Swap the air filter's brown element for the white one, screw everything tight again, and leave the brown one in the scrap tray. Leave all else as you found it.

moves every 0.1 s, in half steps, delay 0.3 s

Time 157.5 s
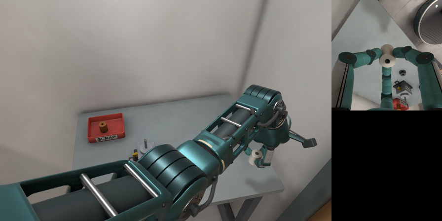C545 R563636341499600501411500455024t500481652i518510652m483510652e499574288

hold
hold
hold
hold
hold
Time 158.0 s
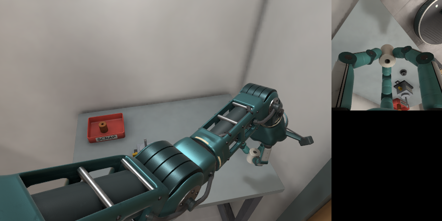C545 R561637344500600500411500455024t500481652i518510652m483510652e499574289

hold
R469500508500494500500
R438498514500488500500
R410500524500484500500
R397498530500482500500
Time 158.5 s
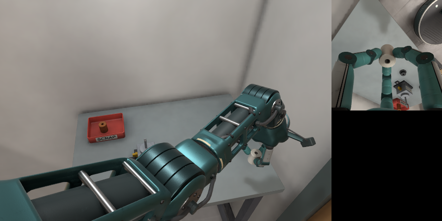C545 R561637343500600500411500455024t500481652i518510652m483510652e498575288

R390500533500480500500
R392500534500480502500
R395502532500482502500
R395500530500482502500
R395500530500480500500
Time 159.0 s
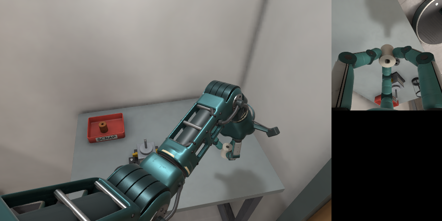C545 R537637350500600501419501441024t500481652i518510652m483510652e482587286

R395500530500480500500
R393500530500480502500i479490489m521489488
R393500532500482502500i479490489m521489488
R395500532500482502500i479490489m521489488
R397502530500482500500i480490489m521489488
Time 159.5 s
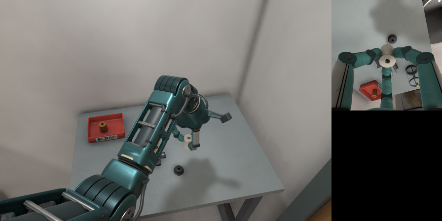C545 R510637358500600501430501428024t500481652i518510652m483510652e470591286

R410508526500482500500i480490489m521489488
R429512521500486502500i480490489m521489488
R460510511i480490489m521489488
Ri480490489m521489488
R502500500500500500500i479490489m521489488
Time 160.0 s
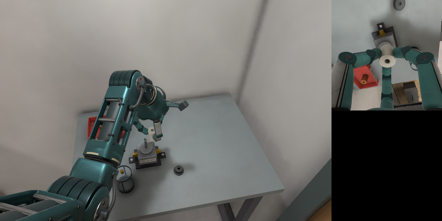C545 R484638366500600500443500418024t500481652i518510652m483510652e460592288

Ri479490489m521489488
R500500500i479490489m521489488
R500508500i480490489m521489488
R500514500i480490489m521490488
R500518500t500514493i480490489m521490488
